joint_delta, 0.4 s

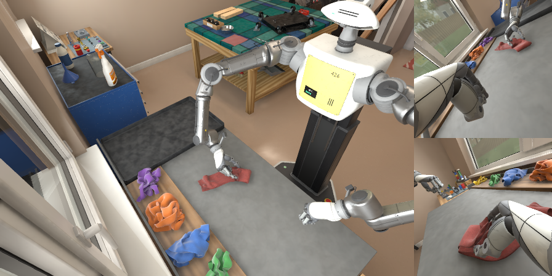R joints 77 42 -130 75 -133 -44 -84, 520 -105 34, -47 67 -57, 82 58 0, 35, tips 13 16 134, 16 86 135, 7 47 80, -11 44 71. L joints 51 86 -95 114 -41 -1 113, 501 294 122, 12 -12 -99, -70 69 -17, 0, tips 22 -48 87, 19 -51 134, 7 -47 80, -10 -43 71. Torso joints 778. Base. Camera 1027 449 1061, -37 -59 -72, -81 59 -7

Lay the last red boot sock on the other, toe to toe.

R527519486503487480527501t500500500i500501500m500500500r500500499 Lt500500500i500501500r500501500 B500500500
